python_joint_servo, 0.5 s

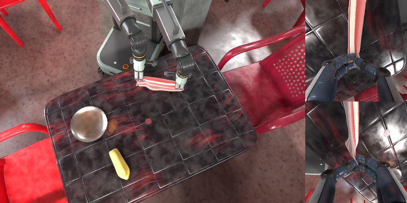R joints -51 91 231 -6 -82 35, 505 347 866, 18 5 -98, 94 27 19, 0, tips 0 -7 142, 12 8 144, -12 8 145. L joints 42 89 155 -3 -96 -26, 451 543 847, -12 -4 -99, -96 -27 12, 0, tips 0 5 142, 12 -8 145, -12 -7 145. Torso joints 587. Camera 939 591 1860, -31 -13 -94, -38 92 0
right.servo_j([-0.887, 1.585, 0.231, -0.110, -1.431, 0.617])
right.gripper.move(0.000)
right.move_thumb(0.000, -0.007, 0.142)
right.move_index(0.012, 0.008, 0.144)
right.move_middle(-0.012, 0.008, 0.145)
left.servo_j([0.726, 1.558, 0.155, -0.049, -1.670, -0.454])
left.gripper.move(0.000)
left.move_thumb(0.000, 0.005, 0.142)
left.move_index(0.012, -0.008, 0.145)
left.move_middle(-0.012, -0.007, 0.145)
torso.move(0.587)

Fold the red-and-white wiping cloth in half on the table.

right.servo_j([-0.907, 1.564, 0.212, -0.151, -1.374, 0.674])
right.move_thumb(0.000, 0.006, 0.135)
right.move_index(0.012, -0.003, 0.139)
right.move_middle(-0.012, -0.005, 0.139)
left.servo_j([0.758, 1.541, 0.114, 0.020, -1.507, -0.511])
left.move_thumb(0.000, -0.008, 0.135)
left.move_index(0.012, 0.004, 0.140)
left.move_middle(-0.012, 0.005, 0.139)
